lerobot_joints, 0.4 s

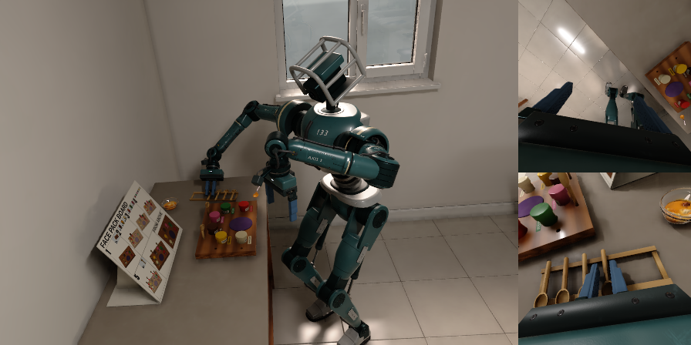R joints 24 85 -60 84 -22 41 -103, 418 -444 22, 49 59 -64, 77 -63 0, 20. L joints 116 52 -93 88 106 -108 39, 470 299 351, 0 0 -100, 0 -100 0, 110. Torso joints 375. Base. Camera 990 1153 1017, -42 -78 -47, -85 51 -9
{"right_j1.pos": 23.8, "right_j2.pos": 85.3, "right_j3.pos": -60.3, "right_j4.pos": 83.8, "right_j5.pos": -22.2, "right_j6.pos": 41.1, "right_j7.pos": -103.3, "right_grip.pos": 18, "left_j1.pos": 116.3, "left_j2.pos": 52.0, "left_j3.pos": -93.0, "left_j4.pos": 88.4, "left_j5.pos": 106.1, "left_j6.pos": -108.0, "left_j7.pos": 38.6, "left_grip.pos": 100, "t1.pos": 375.3, "forward.pos": 0.0, "left.pos": 0.0, "turn_left.pos": 0.0}

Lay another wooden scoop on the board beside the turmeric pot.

{"right_j1.pos": 23.5, "right_j2.pos": 84.8, "right_j3.pos": -60.3, "right_j4.pos": 83.5, "right_j5.pos": -22.1, "right_j6.pos": 40.9, "right_j7.pos": -103.6, "right_grip.pos": 0, "left_j1.pos": 116.3, "left_j2.pos": 52.0, "left_j3.pos": -93.0, "left_j4.pos": 88.4, "left_j5.pos": 106.1, "left_j6.pos": -108.0, "left_j7.pos": 38.6, "left_grip.pos": 100, "t1.pos": 375.3, "forward.pos": 0.1, "left.pos": 0.1, "turn_left.pos": 0.0}
